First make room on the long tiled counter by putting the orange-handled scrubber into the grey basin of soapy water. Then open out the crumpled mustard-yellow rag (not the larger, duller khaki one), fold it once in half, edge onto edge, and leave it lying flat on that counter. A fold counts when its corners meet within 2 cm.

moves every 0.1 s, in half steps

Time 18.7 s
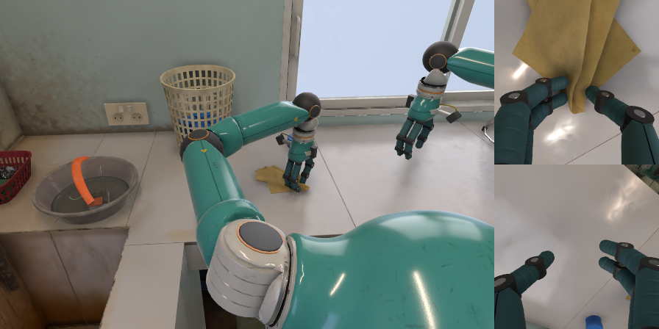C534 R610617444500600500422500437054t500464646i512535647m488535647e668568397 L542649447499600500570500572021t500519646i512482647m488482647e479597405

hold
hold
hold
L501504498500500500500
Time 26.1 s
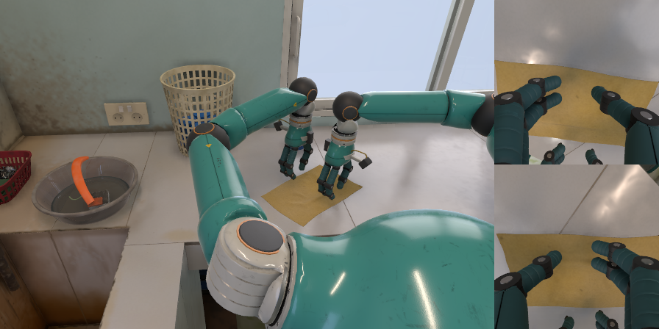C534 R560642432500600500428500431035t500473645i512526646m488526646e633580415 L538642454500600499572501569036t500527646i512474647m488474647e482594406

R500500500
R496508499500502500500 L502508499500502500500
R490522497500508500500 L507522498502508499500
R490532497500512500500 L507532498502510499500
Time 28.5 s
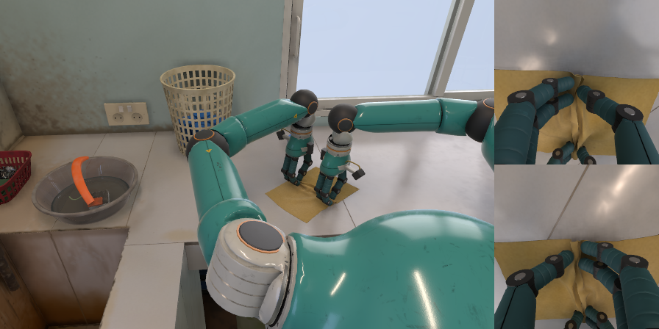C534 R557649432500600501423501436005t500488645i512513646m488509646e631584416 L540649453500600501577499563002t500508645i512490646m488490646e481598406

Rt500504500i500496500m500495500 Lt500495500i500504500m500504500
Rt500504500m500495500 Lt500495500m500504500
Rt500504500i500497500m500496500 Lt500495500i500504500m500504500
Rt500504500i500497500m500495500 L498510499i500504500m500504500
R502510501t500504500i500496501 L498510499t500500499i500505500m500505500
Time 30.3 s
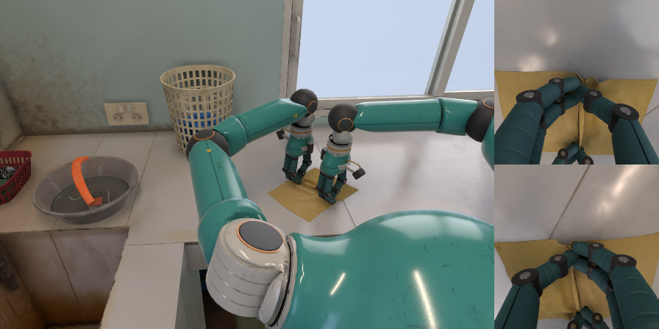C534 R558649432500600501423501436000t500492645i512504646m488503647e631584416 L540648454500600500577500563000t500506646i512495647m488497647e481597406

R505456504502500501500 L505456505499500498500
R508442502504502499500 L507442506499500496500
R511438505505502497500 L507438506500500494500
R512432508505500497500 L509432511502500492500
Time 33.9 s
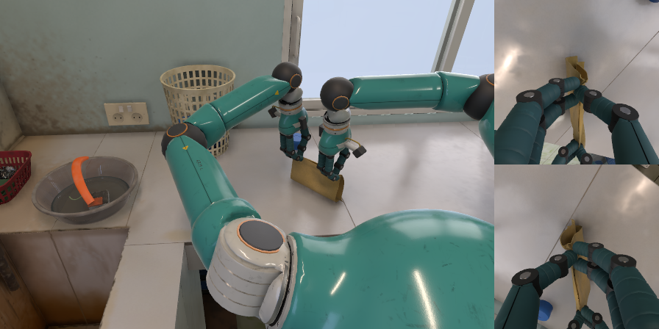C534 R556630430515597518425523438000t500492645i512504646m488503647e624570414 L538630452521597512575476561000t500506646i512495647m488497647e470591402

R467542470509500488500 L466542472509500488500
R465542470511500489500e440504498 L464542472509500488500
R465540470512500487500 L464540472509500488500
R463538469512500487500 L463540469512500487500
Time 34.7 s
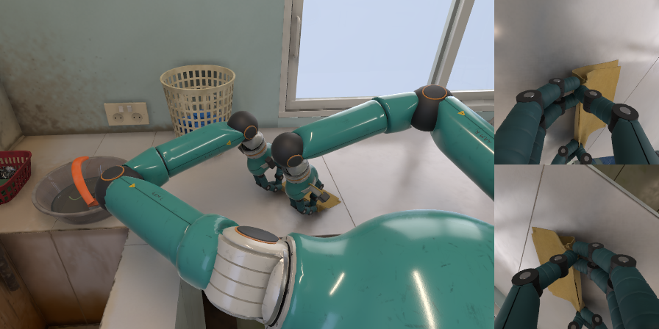C534 R542645418534588534432548444000t500493645i512504646m488503647e595575411 L523645440540588527568452555000t500506646i512495647m488497647e441603380

R485512488 L487512488506500493500
hold
L500502500
hold
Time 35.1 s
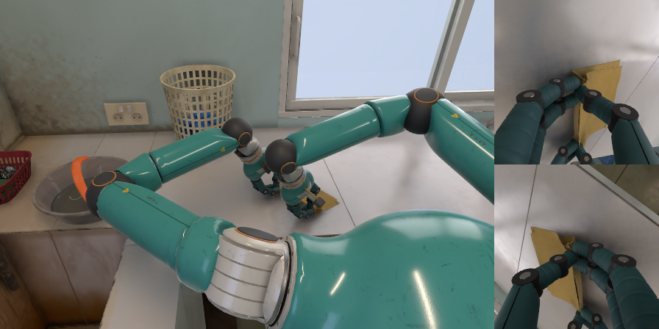C534 R540646417536586535433550445000t500493645i512504646m488503647e591575410 L522646439542586528567449554000t500505646i512495647m488497647e438604376

R501500498
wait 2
Lt500484491i500512494m500512494
Rt500508495i500496497m500495496 Lt500492494i500505496m500505496
Rt500494499i500509499m500510499 Lt500507498i500492499m500491499
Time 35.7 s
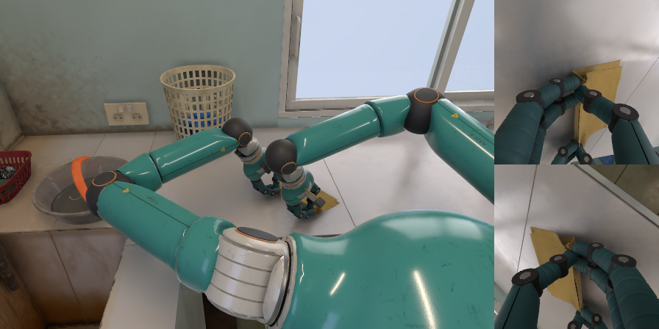C534 R540646417536587535433550445000t500493645i512504646m488503647e591575410 L522646439542586528567450555000t500506645i512495646m488496646e438604376

Rt500484500i500518500m500519500 Lt500517500i500483500m500482500
Rt500482501i500519501m500520501 Lt500519501i500481501m500480501
Rt500488501 Lt500513501i500487501m500486501
Ri500506500m500506500 Lm500494500
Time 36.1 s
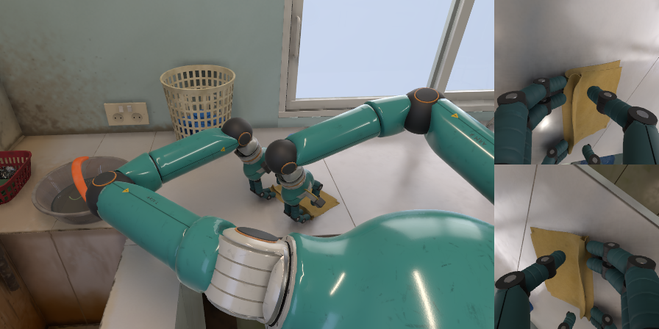C534 R540646417536587535433550445027t500477645i512522646m488522647e591575410 L522646439542586528567450555028t500523645i512478646m488478646e439604376

Li500499500m500499500
R500498500 L500496500
R497482495499500504500 L495480496497500503500
R492462490496500505500 L489462495495500505500
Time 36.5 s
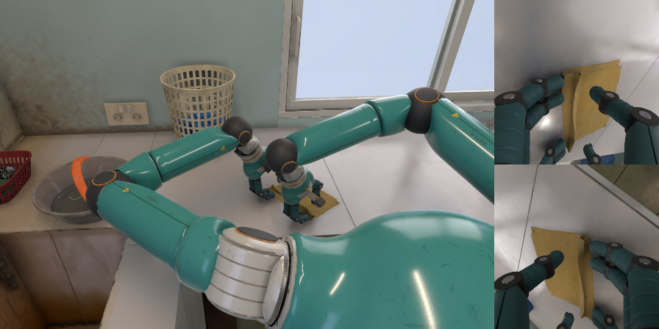C534 R540645417535587535433549445030t500476645i512523646m488523646e591575410 L521644439541587528567451555030t500524645i512477646m488477646e439603376

R491448487494500507500 L485450494492500506500
R494444486494500509500e518466497 L485444496492500508500e502484507
R504444486491498512500 L488442507490500514500e520466526
R518442488486500515500t500495500i500505500m500505500 L493442519487500517500t500505500i500495500m500495500e534458542
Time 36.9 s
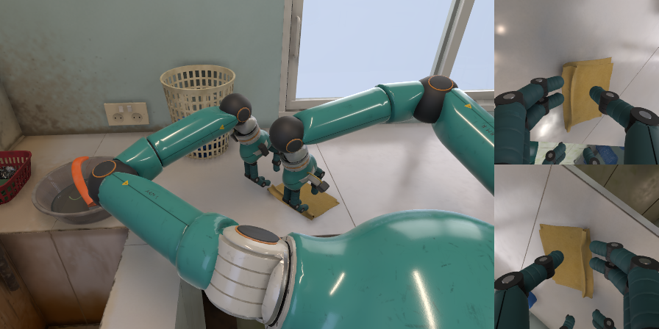C534 R539633413529591530430541442030t500476645i512523646m488523646e596568410 L518633439535591522570459558030t500524645i512477646m488477646e441597379

R538436492478500521500t500487500i500513500m500513500 L500436539481500524500t500513500i500487500m500486500e559454564
R556432492472502526500t500481500i500519500m500519500 L502434554478500529500t500519500i500481500m500481500
R564430495472502528500 L506430562478500533500
R564436493472500526500i500509500 L506436560478498533500m500491500e609422565
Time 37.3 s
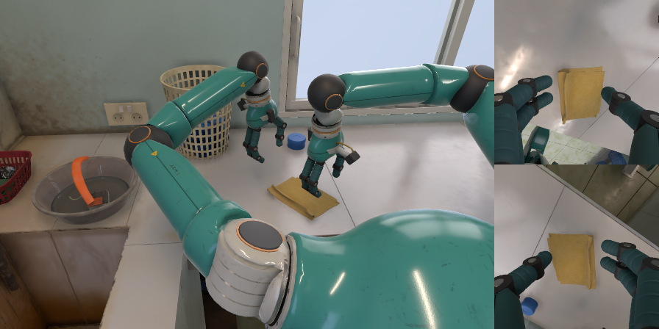C534 R549619411511598513424517437063t500459645i512540646m488539647e617565412 L518619449515598509577483562063t500541645i512461647m488461647e457586394

R550448493476500520500 L503446549482498526500t500503500e592424542
R535464495482500514500 L501462534489500518500e570442525
R515482498 L499484518495500509500e535472509
R504494501498500501500
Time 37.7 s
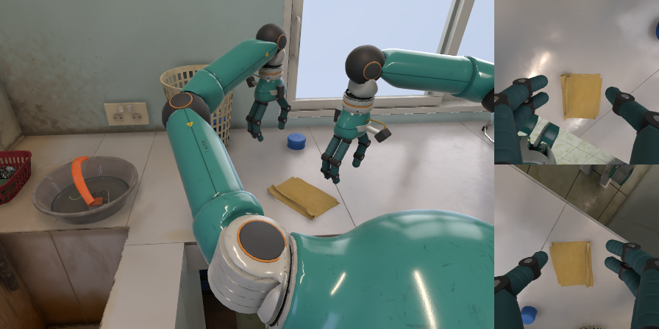C534 R557611410500600500423500436069t500456645i512543646m488543646e631565412 L518610456500600499577500563070t500544645i512458646m488457647e473574400

hold
hold
R500500500 L500500500
hold
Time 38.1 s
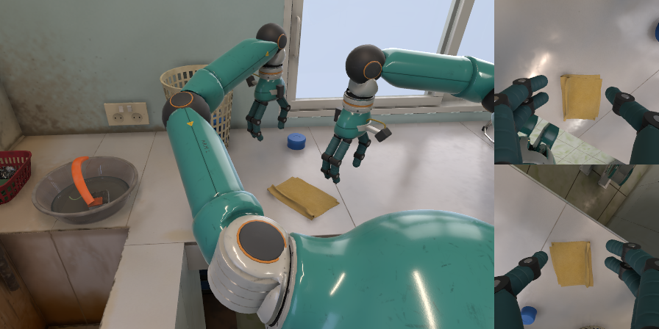C534 R557611410500600500423500436069t500456645i512543646m488543646e631565412 L518611457500600500577500564070t500544645i512458646m488457647e473574400

hold
hold
hold
hold
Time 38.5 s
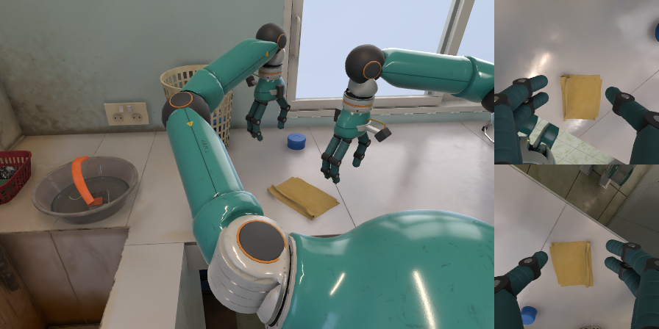C534 R556611410500600500423500436069t500456645i512543646m488543646e631565412 L518611457500600500577500564070t500544645i512458646m488457647e473574400

hold
hold
hold
hold
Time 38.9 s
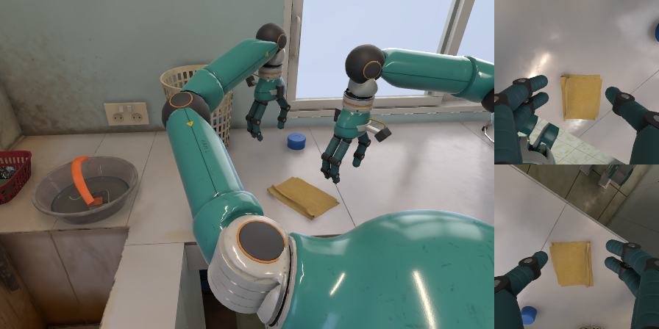C534 R556611410500600500423500436069t500456645i512543646m488543646e631565412 L518611457500600500577500564070t500544645i512458646m488457647e473574400

done
